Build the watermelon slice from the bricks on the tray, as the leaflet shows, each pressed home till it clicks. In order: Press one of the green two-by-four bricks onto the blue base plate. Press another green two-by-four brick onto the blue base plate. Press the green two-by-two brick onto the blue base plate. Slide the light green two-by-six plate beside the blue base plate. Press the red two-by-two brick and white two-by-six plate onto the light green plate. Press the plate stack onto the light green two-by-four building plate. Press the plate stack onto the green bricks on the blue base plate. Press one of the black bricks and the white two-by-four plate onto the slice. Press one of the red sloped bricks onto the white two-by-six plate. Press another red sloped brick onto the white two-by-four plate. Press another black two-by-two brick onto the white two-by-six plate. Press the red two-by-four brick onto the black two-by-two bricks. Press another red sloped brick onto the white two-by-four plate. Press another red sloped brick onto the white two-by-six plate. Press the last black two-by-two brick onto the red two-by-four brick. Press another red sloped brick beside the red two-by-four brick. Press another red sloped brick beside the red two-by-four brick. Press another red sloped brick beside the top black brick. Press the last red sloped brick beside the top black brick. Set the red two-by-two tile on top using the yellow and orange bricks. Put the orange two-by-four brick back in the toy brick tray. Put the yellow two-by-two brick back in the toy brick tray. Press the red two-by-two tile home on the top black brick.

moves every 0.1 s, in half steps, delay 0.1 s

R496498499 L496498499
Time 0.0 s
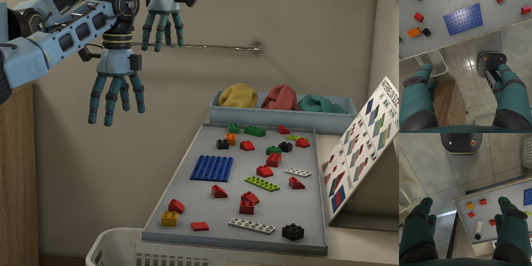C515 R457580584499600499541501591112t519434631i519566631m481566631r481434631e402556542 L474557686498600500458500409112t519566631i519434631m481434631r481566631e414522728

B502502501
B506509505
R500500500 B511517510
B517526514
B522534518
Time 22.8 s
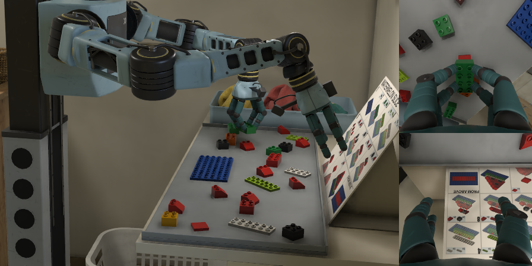C515 R572596601547588493513501599112t519434631i519566631m481566631r481434631e475558577 L533620725500600502408500460018t519515630i519481631m481482631r481516630e489566787

L439502403498546500500
L439502403498544500500
L439504403498544500500
L441506403500544500500
L443512405500540500500
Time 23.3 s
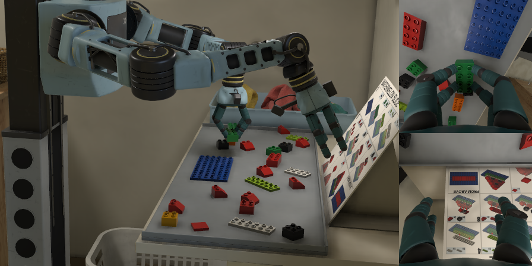C515 R572596601547588493513501599112t519434631i519566631m481566631r481434631e475558577 L521621704500600502400500492018t519515630i519481631m481482631r481516630e497569776

L448518410498534500500
L460528429498522500500
L473532451
L484524474
L492512489
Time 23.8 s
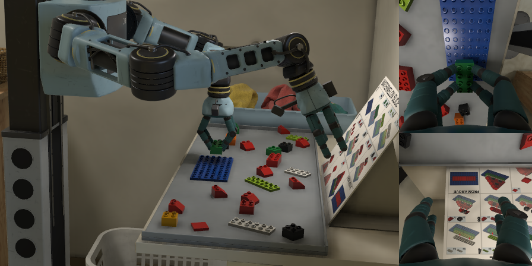C515 R572596601547588493513501599112t519434631i519566631m481566631r481434631e475558577 L512625687500600502401500514018t519515630i519481631m481482631r481516630e502573762

hold
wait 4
L498500502
hold
hold
L499506504
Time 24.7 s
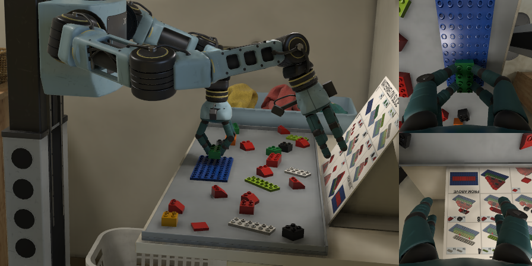C515 R572596601547588493513501599112t519434631i519566631m481566631r481434631e475558577 L512627685500600501401500514018t519515630i519481631m481482631r481516630e502574760

L499512504
L499516504
L496516503
L496512503
hold
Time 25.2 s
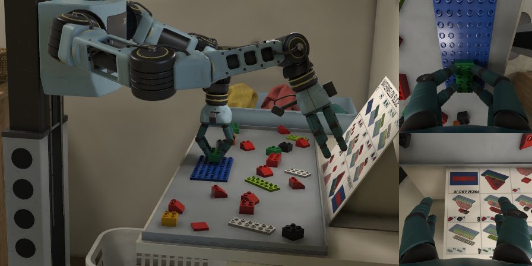C515 R572596601547588493513501599112t519434631i519566631m481566631r481434631e475558577 L511630686500600502401500514018t519515630i519481631m481482631r481516630e501575761

hold
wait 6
L500498498
hold
hold
L498500500
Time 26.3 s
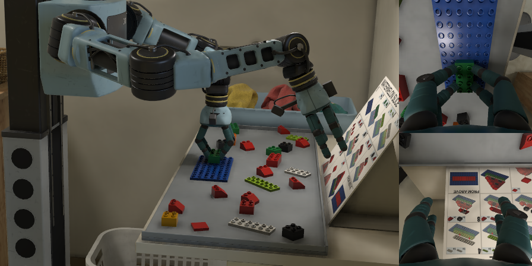C515 R572596601547588493513501599112t519434631i519566631m481566631r481434631e475558577 L512630685500600501401500514018t519515630i519481631m481482631r481516630e501575761

L498502500
hold
L498504500t500473486i500542473m500541473r500462474
L498504502
hold
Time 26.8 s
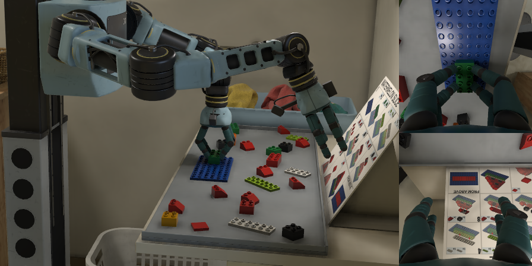C515 R572596601547588493513501599112t519434631i519566631m481566631r481434631e475558577 L512631685500600501401500514018t519515630i519481631m481482630r481516630e501576760

Lt500472485i500541473m500540474r500461474
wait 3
L498504500
L498506500
L498508500
L498510500
L498512500
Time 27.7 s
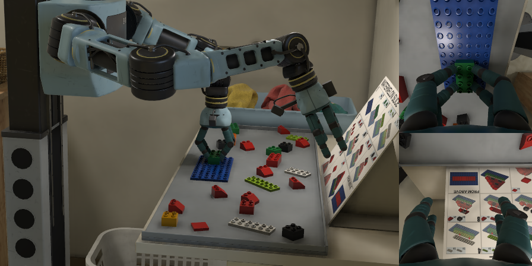C515 R572596601547588493513501599112t519434631i519566631m481566631r481434631e475558577 L511631685500600501401500514018t519515630i519481631m481482630r481516630e501576760

L498512500
L498512500
hold
hold
hold
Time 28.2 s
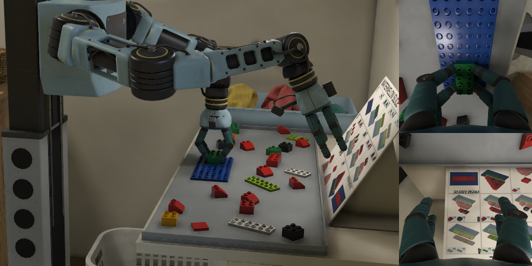C515 R572596601547588493513501599112t519434631i519566631m481566631r481434631e475558577 L511632685500600501401500514018t519515630i519481631m481482630r481516630e501576760

hold
L498508502
L498510502
L498512502
hold
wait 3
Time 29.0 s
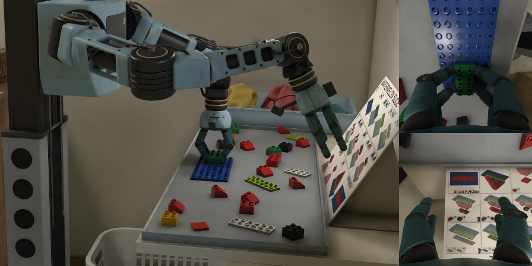C515 R572596601548588493513501599112t519434631i519566631m481566631r481434631e475558577 L511633685500600501401500514018t519515630i519481631m481482630r481516630e501576760

Li500541474
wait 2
L498504500t500476487i500538477m500537478r500465478
L498500500t500490495i500521491m500520491r500482491
L498498500t500508500i500498499m500497499r500505499
L498496500t500514501i500489500m500488500r500514500
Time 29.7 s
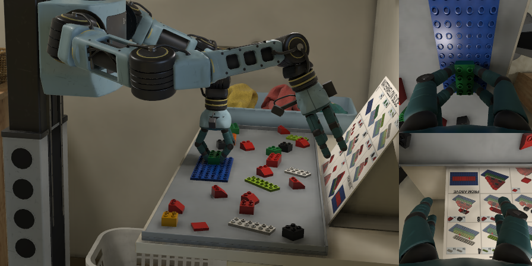C515 R572596601547588493513501599112t519434631i519566631m481566631r481434631e475558577 L511633685500600501401500514019t519517630i519481631m481481630r481517630e501576760

Lt500513502i500488501m500488501r500513501
Lt500508501i500491501m500491501
hold
Lm500499500r500501500
hold
L498498502
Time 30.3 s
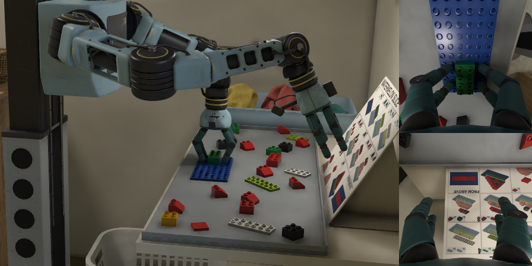C515 R572596601547588493513501599112t519434631i519566631m481566631r481434631e475558577 L511632685500600501401500514044t519530631i519470631m481470631r481530631e501576760

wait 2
L500492500
L500486500
L500474500
L500468502
L500468502
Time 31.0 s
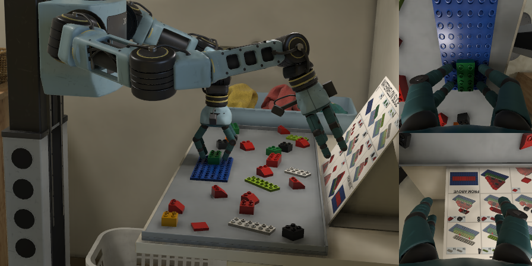C515 R572596601547588493513501599112t519434631i519566631m481566631r481434631e475558577 L512630685500600501401500514044t519530631i519470631m481470631r481530631e502575760

L500474502
L500484502
hold
hold
L498498500
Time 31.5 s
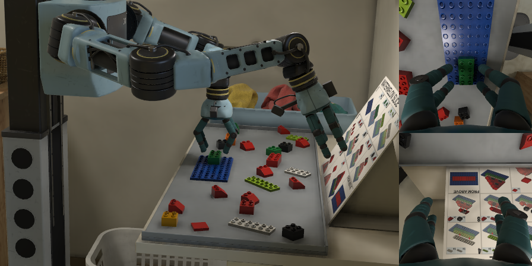C515 R572596601547588493513501599112t519434631i519566631m481566631r481434631e475558577 L512626685500600501401500514044t519530631i519470631m481470631r481530631e502573761

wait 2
Lt500495500i500505500m500505500r500495500
hold
Lt500495500i500505500
Lt500495500i500506500m500505500r500495500
Lt500495500i500506500m500505500r500495500
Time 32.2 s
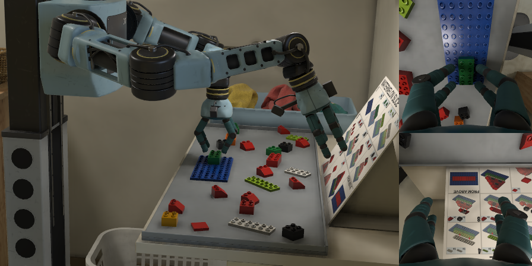C515 R572596601547588493513501599112t519434631i519566631m481566631r481434631e475558577 L512625685500600501401500514035t519525631i519474631m481474631r481525631e502573760

Lt500495500i500506500r500495500
Lt500495500i500506500m500505500r500495500
Lt500495500i500506500m500505500r500495500
Lt500495500i500506500r500495500
Lt500495500i500506500m500505500r500495500
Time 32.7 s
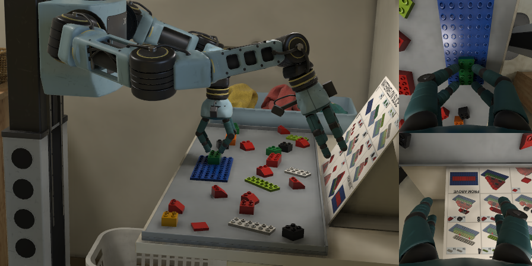C515 R572596601547588493513501599112t519434631i519566631m481566631r481434631e475558577 L512625685500600501401500514019t519518631i519483631m481481631r481518631e502573760

Lt500495500i500506500m500505500r500495500
Lt500495500i500506500r500495500
Lt500495500i500506500m500505500r500495500
Lt500495500i500506500m500505500r500495500
Lt500495500i500506500r500495500
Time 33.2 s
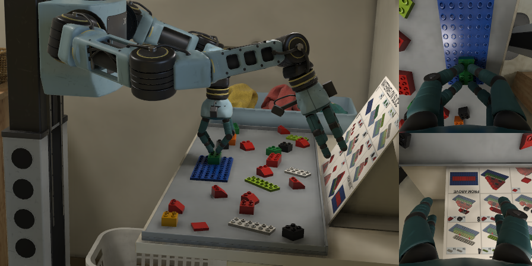C515 R572596601547588493513501599112t519434631i519566631m481566631r481434631e475558577 L512625685500600501401500514003t519510631i519491631m481487631r481512631e502573760

Lt500495500m500505500r500495500
Lt500496500m500505500r500495500
Lr500496500
Li500504499m500501500r500499500
Lt500490496i500514493m500511495r500488495
Lt500483491i500525485m500522487r500478487
Lt500477485i500533476m500531479r500469478
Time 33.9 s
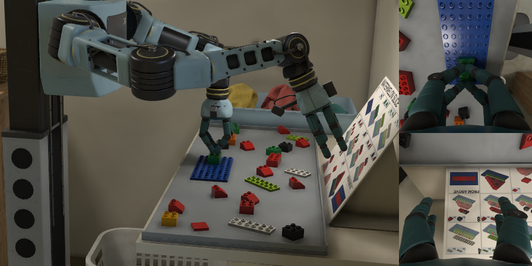C515 R572596601547588493513501599112t519434631i519566631m481566631r481434631e475558577 L512625685500600501401500514000t519505632i519494632m481493631r481505631e502573760

Li500534476m500531479r500469478
Lt500473481i500539467m500537471r500464470
Li500540466m500537470r500464469
L498504502
L496508503
L496512503
L496512501
L498512500r500464470
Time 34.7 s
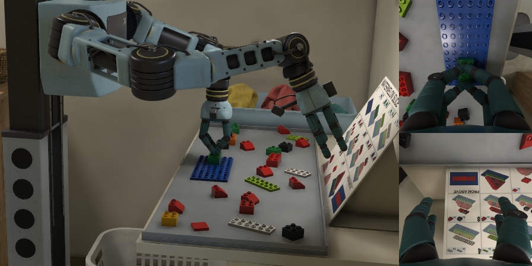C515 R572596601547588493513501599112t519434631i519566631m481566631r481434631e475558577 L512627685500600501401500514000t519501629i519495632m481496630r481503630e502574760

L498512502t500480486m500535471
L500516502t500482489r500467473
L502518502m500539468r500473477
L502514500i500540467m500538470r500475481
L502516502
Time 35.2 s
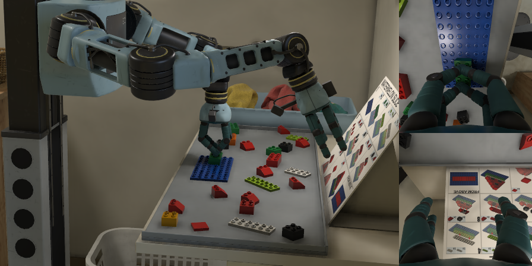C515 R572596601548588493513501599112t519434631i519566631m481566631r481434631e475558577 L511628685500600501401500514000t519497624i519494631m481493630r481496623e502574761

Li500540468
hold
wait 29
L502508502
L502502502
L502496502
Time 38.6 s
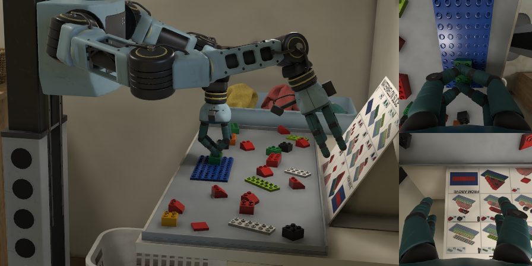C515 R572596601548588493513501599112t519434631i519566631m481566631r481434631e476558577 L511628685500600500401500515000t519496624i519494631m481494630r481496623e502575761

L502488500
L502482500
L500478500
Li500541467
L496490503i500541466r500475480
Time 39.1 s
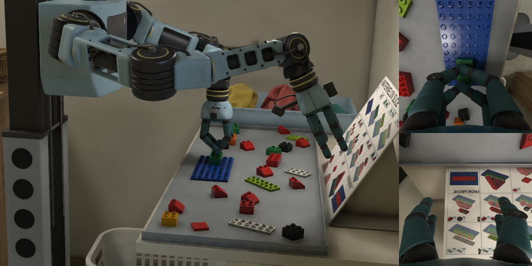C515 R572597601547588493513501599112t519434631i519566631m481566631r481434631e475558577 L512626685500600501401500514000t519496625i519493632m481493631r481495624e502574760

hold
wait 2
Lt500487492i500537471m500535474r500479484
L498498500t500502500i500519487m500518489r500496497
Lt500520505i500494498m500494499r500519506
Lt500525505i500484499m500485500r500528506
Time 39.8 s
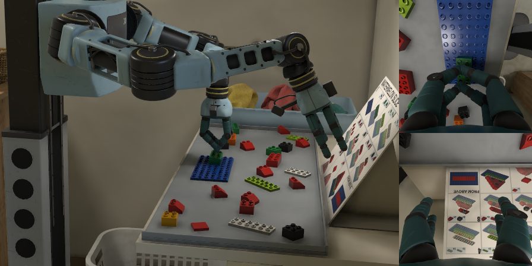C515 R572596601547588493513501599112t519434631i519566631m481566631r481434631e475558577 L512625685500600501401500514000t519496626i519493632m481492631r481495624e502573761

Lt500524505r500526506
Lm500488501
Lr500507501
hold
hold
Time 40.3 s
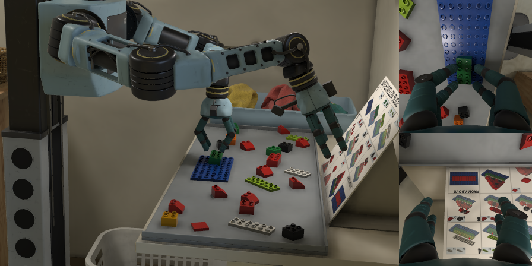C515 R572596601547588493513501599112t519434631i519566631m481566631r481434631e475558577 L512625685500600501401500514028t519523631i519478631m481478631r481522630e502573760

hold
L498500498t500490500i500505500m500505500r500491500
L499500494500498500500
L499502494t500496500m500505500r500496500
L500504498500498500500t500497500i500505500m500505500r500496500
L498506500i500505500m500505500
L498508502t500499500i500502500m500502500r500499500
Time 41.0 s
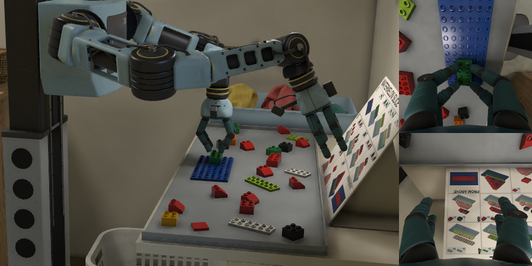C515 R572596601547588493513501599112t519434631i519566631m481566631r481434631e475558577 L512625684500600502401500513017t519516631i519482631m481482631r481516631e503573759

L498508502t500494498i500509497m500510497r500490497
L498508502t500500501i500501500m500501500r500499500
Lt500494498i500510496m500510496r500490496
Lt500502501i500498501m500498501r500502501
Lr500503501
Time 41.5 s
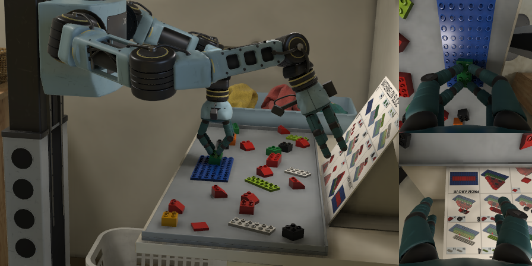C515 R572596601547588493513501599112t519434631i519566631m481566631r481434631e475558577 L512627684500600502401500513007t519512631i519489630m481489630r481510630e502574760

Li500496502
hold
hold
L498502500
L498506500
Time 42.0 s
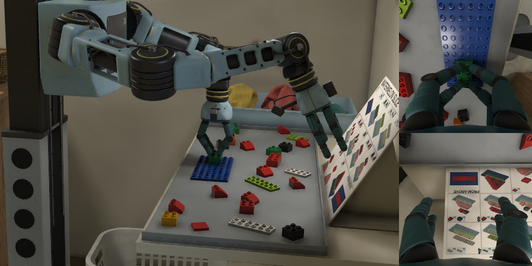C515 R572596601547588493513501599112t519434631i519566631m481566631r481434631e475558577 L512627684500600502401500513010t519513631i519487631m481487631r481513631e502574760

L498508500
L498508502
L498510502
L498512502
L498514502
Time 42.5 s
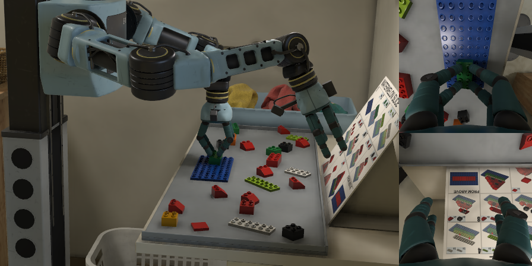C515 R572596601548588493513501599112t519434631i519566631m481566631r481434631e475558577 L512628684500600501401500513011t519514631i519487631m481487631r481513631e502574760

L498516500
Lt500496498i500506498m500506498r500494498
Lt500493498i500510497m500510497r500491497
Lt500493498i500511496m500511496r500490496
Lt500493498i500511496m500511496r500489496
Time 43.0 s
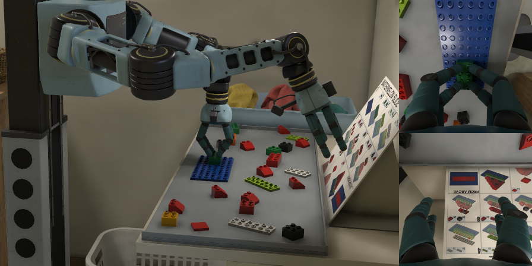C515 R572596601548588493513501599112t519434631i519566631m481566631r481434631e475558577 L512628684500600501401500513009t519513630i519488630m481488630r481513630e502574760

Lt500493497i500511495m500511495r500488495
Lt500493497i500511495m500511495r500488495
Lt500494498i500509497m500509497r500490497
Lt500497500i500502500m500502500r500494498
Lt500500501i500499501m500499501r500498500
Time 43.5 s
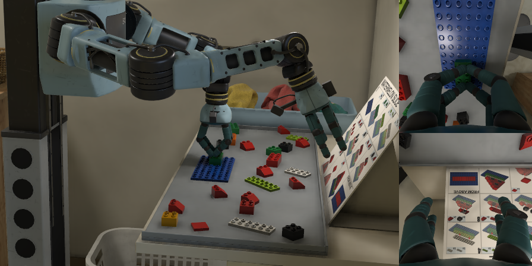C515 R572596601548588493513501599112t519434631i519566631m481566631r481434631e475558577 L511629684500600501401499513000t519508629i519495628m481494628r481507629e502575759

Lt500502501i500497501m500498501r500500501
L502510502t500503502i500496502m500496502r500502501
L502512502i500495502r500503501
L502516502t500504502m500495502
L504518501m500494502r500504501
L504520501i500494502
hold
Lr500503502
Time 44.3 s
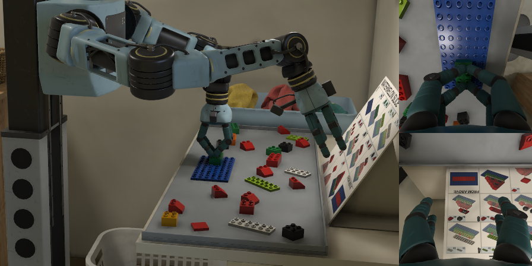C515 R572596601548588493513501599112t519434631i519566631m481566631r481434631e475558577 L512629684500600501401500513000t519508629i519494628m481494628r481509629e502575760

hold
Lt500503502i500495502m500495502r500501501
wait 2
L502512502
L500506502
L500496502
L500490502
L500488502
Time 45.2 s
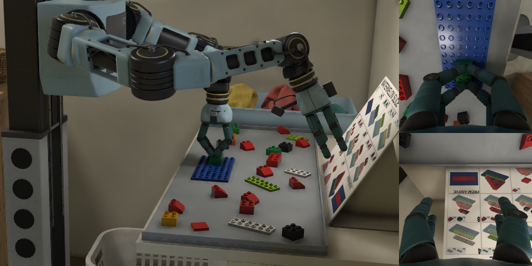C515 R572597601547588493513501599112t519434631i519566631m481566631r481434631e476558577 L512628684499600501401499513000t519509630i519494628m481494628r481510630e502575760

Li500496502m500496502
Lt500502501i500496502m500496502r500502501
hold
Lr500502501
L498500500
hold
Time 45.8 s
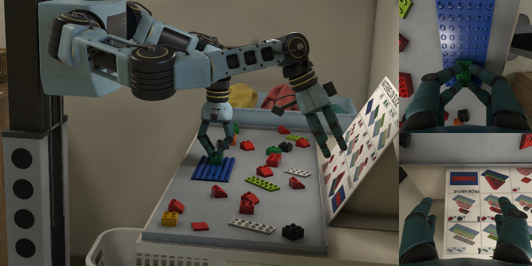C515 R572596601547588493513501599112t519434631i519566631m481566631r481434631e475558577 L512627684500600502401500513009t519513631i519488631m481488631r481512631e502574760

hold
L498500500
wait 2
L499494504t500512500i500488500m500488500r500512500
L499488506t500519500i500481500m500481500r500519500
L499480510i500483500
L500474512
L500474512
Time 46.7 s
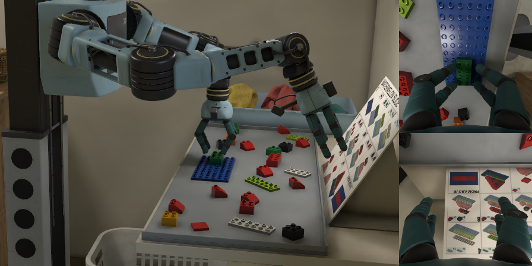C515 R572596601547588493513501599112t519434631i519566631m481566631r481434631e475558577 L512626685500600501401500513039t519528632i519473631m481474631r481526631e502573760

L499478510
hold
hold
hold
hold
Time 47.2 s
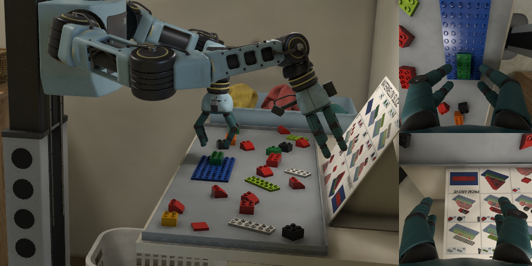C515 R572596601547588493513501599112t519434631i519566631m481566631r481434631e475558577 L512622686500600501401500513046t519531631i519469631m481469631r481531631e503572762

hold
L500496518500498500500
L505494540
L511492569500496500500
L514492591500494500500
L518490605500492500500
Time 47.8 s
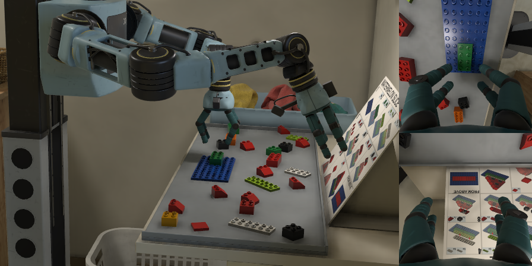C515 R572596601547588493513501599112t519434631i519566631m481566631r481434631e475558577 L514621693500600501401500511046t519531631i519469631m481469631r481531631e501571767

L519490611500492500500
L519490612502492500500
L519490612502494500500
L519492612502494500500
L519494612502494502500
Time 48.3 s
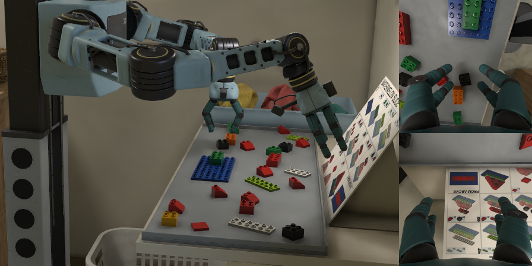C515 R572596601547588493513501599112t519434631i519566631m481566631r481434631e475558577 L518619716500600501400500506047t519531631i519469631m481469631r481531631e491566786

L519498611500494502500
L519498611500494500500
L519500612502494500500
L519500612502492500500
L519502612
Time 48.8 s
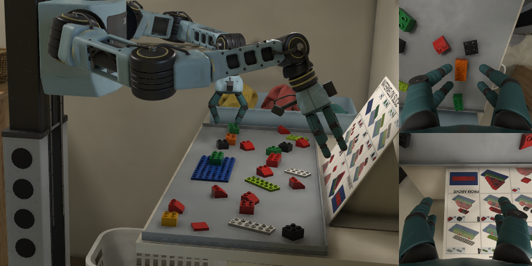C515 R572596601547588493513501599112t519434631i519566631m481566631r481434631e475558577 L522619740500600501400500502047t519531631i519469631m481469631r481531631e476559799

L519504612502494500500
L519506611502494500500
L518510607502494500500
L517516599500494500500
L516524591
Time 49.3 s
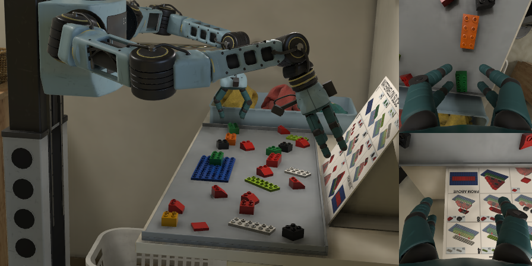C515 R572596601547588493513501599112t519434631i519566631m481566631r481434631e475558577 L526620763499600501400499497047t519531631i519469631m481469631r481531631e464554805

L511534567502496498500
L506540542502498498500
L501530520
hold
hold
